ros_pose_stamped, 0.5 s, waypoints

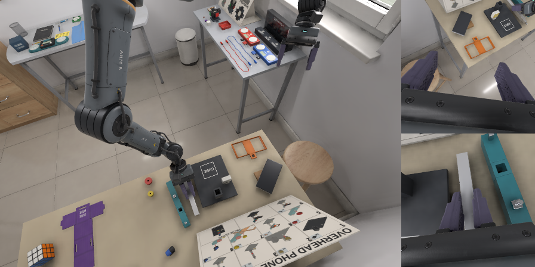R 210 -479 24, 56 -44 -70, -61 -79 0, 19. L 373 82 334, 15 -71 -69, -98 -21 0, 94. Base. Camera 407 -561 818, -34 39 -86, 85 51 -10
right_pose: {position: {x: 0.2103, y: -0.4794, z: 0.0237}, orientation: {x: 0.873, y: -0.299, z: 0.363, w: 0.127}}
right_gripper: {position: 0.0193}
left_pose: {position: {x: 0.3735, y: 0.0821, z: 0.3343}, orientation: {x: 0.713, y: -0.579, z: 0.308, w: 0.248}}
left_gripper: {position: 0.0940}
base: {forward: 0.0000, left: 0.0000, turn_left: 0.000}

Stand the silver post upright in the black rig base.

right_pose: {position: {x: 0.2351, y: -0.4662, z: 0.0883}, orientation: {x: 0.806, y: -0.456, z: 0.369, w: -0.073}}
right_gripper: {position: 0.0002}
base: {forward: -0.0001, left: -0.0002, turn_left: 0.000}
